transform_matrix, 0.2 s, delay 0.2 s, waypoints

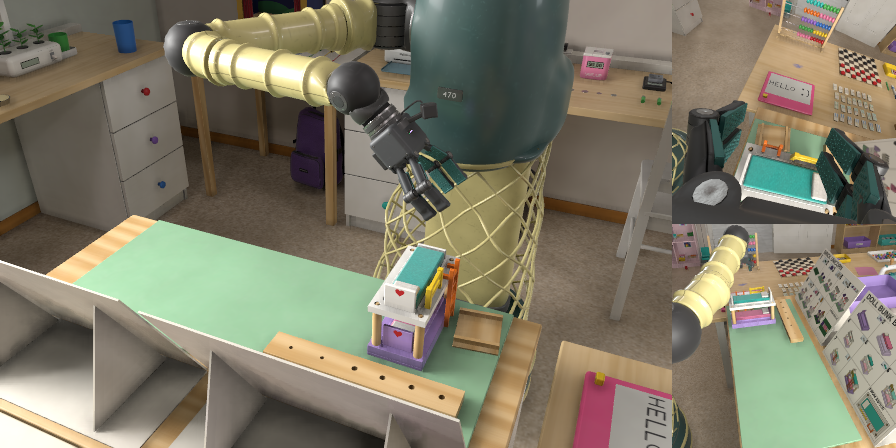R 654 157 273, -5 72 -69, 100 6 0, 90. Camera 1536 445 774, -74 -42 -52, -49 87 -1
matrix: -0.046 0.998 -0.046 0.654 0.688 0.065 0.723 0.157 0.724 0.001 -0.690 0.273; gripper: 0.090

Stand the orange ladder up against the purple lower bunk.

done
